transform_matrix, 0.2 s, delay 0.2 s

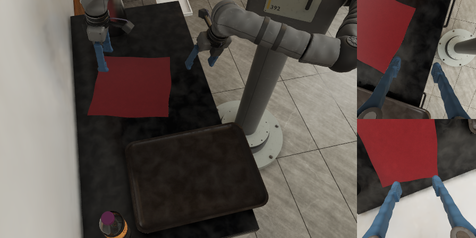R 531 -535 1109, 2 -7 -100, 96 29 0, 73. L 389 -245 1050, -10 -30 -95, -61 77 -18, 73. Camera 1115 -63 1865, -50 -18 -85, -34 94 0
right matrix: -0.291 0.957 0.018 0.531 0.954 0.292 -0.067 -0.535 -0.070 -0.002 -0.998 1.109; gripper: 0.073
left matrix: -0.783 -0.614 -0.102 0.389 -0.564 0.769 -0.300 -0.245 0.263 -0.177 -0.948 1.050; gripper: 0.073

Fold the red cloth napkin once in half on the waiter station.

right matrix: -0.308 0.951 0.033 0.511 0.945 0.310 -0.103 -0.587 -0.109 -0.001 -0.994 1.032
left matrix: -0.233 -0.972 0.025 0.408 -0.868 0.196 -0.456 -0.331 0.439 -0.128 -0.889 1.003; gripper: 0.070
